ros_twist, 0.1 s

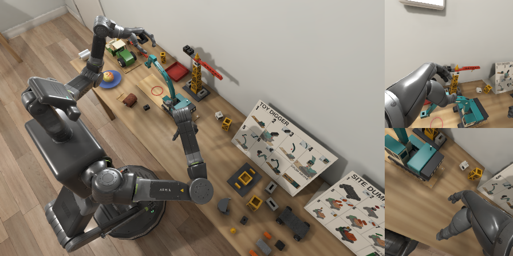R 425 -148 150, -42 7 -90, 91 -1 -43, 94, tips 15 -7 124, 24 102 125, 6 101 126, -10 40 66, -22 39 60. L 539 221 392, 18 -68 -71, -98 -7 -18, 40, tips 15 -20 124, 23 -74 126, 7 -74 125, -10 -41 66, -22 -39 60. Base. Camera 115 -568 1138, 33 37 -87, 75 -67 0

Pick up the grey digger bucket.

right_twist: {linear: {x: -0.030, y: -0.234, z: -0.029}, angular: {x: -0.05, y: 0.10, z: 0.20}}
right_gripper: {position: 0.093}
right_thumb: {thumb_x: 0.000, thumb_y: 0.000, thumb_z: 0.000}
right_index: {index_x: 0.000, index_y: 0.000, index_z: 0.000}
right_middle: {middle_x: 0.000, middle_y: 0.000, middle_z: 0.000}
right_ring: {ring_x: 0.000, ring_y: 0.000, ring_z: 0.000}
right_little: {little_x: 0.000, little_y: 0.000, little_z: 0.000}
left_twist: {linear: {x: 0.000, y: -0.003, z: 0.001}, angular: {x: 0.00, y: 0.00, z: 0.00}}
left_gripper: {position: 0.040}
left_thumb: {thumb_x: 0.000, thumb_y: 0.000, thumb_z: 0.000}
left_index: {index_x: 0.000, index_y: 0.000, index_z: 0.000}
left_middle: {middle_x: 0.000, middle_y: 0.000, middle_z: 0.000}
left_ring: {ring_x: 0.000, ring_y: 0.000, ring_z: 0.000}
left_little: {little_x: 0.000, little_y: 0.000, little_z: 0.000}
cmd_vel: {linear: {x: 0.000, y: 0.000}, angular: {z: 0.00}}
